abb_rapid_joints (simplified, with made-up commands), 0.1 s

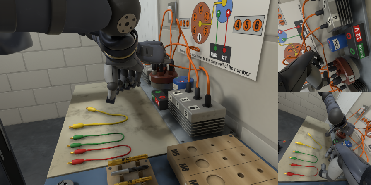R joints 36 80 -47 111 114 -63 -49, 392 -308 145, -17 6 -98, 34 94 0, 12, tips 18 28 107, 17 66 108, 7 43 74, -10 40 66, -22 39 60. L joints 64 -5 -92 79 -5 -101 24, 590 -41 157, 49 77 -41, -85 53 0, 14, tips 17 -27 106, 17 -69 107, 6 -43 74, -10 -40 66, -21 -39 60. Torso joints 786. Base. Camera 372 -721 321, 18 91 -37, 97 -21 -6
T_ROB_R: MoveAbsJ [36.1,80.4,-47.4,110.7,113.5,-63.4,-49.3], v10, fine, tool0;
T_ROB_R: g_MoveTo 11.7;
T_ROB_R: Set_thumb [17.6,28.1,106.6];
T_ROB_R: Set_index [17.3,66.3,107.9];
T_ROB_R: Set_middle [6.5,43.3,74.3];
T_ROB_R: Set_ring [-9.6,40.5,66.0];
T_ROB_R: Set_little [-21.6,39.3,59.6];
T_ROB_L: MoveAbsJ [64.5,-4.9,-91.9,78.6,-4.6,-100.7,24.1], v10, fine, tool0;
T_ROB_L: g_MoveTo 13.6;
T_ROB_L: Set_thumb [17.4,-27.4,106.4];
T_ROB_L: Set_index [17.0,-68.8,107.4];
T_ROB_L: Set_middle [6.1,-43.3,74.3];
T_ROB_L: Set_ring [-9.8,-40.0,65.7];
T_ROB_L: Set_little [-21.0,-38.8,59.6];
Set_torso [785.7];
Set_base [0.0,0.0,0.0];

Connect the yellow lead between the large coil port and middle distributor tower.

T_ROB_R: Set_thumb [17.5,28.1,106.7];
T_ROB_R: Set_index [17.4,66.1,108.1];
T_ROB_R: Set_middle [6.5,43.4,74.5];
T_ROB_R: Set_ring [-9.6,40.6,65.7];
T_ROB_R: Set_little [-21.4,39.1,59.8];
T_ROB_L: MoveAbsJ [65.8,-8.9,-90.5,78.5,-4.0,-104.6,22.1], v300, fine, tool0;
T_ROB_L: g_MoveTo 12.3;
T_ROB_L: Set_thumb [17.3,-27.8,106.3];
T_ROB_L: Set_index [17.1,-66.2,107.6];
T_ROB_L: Set_middle [6.1,-43.0,73.8];
T_ROB_L: Set_ring [-9.8,-40.3,66.1];
T_ROB_L: Set_little [-20.8,-38.8,60.0];
Set_base [0.1,0.0,0.0];
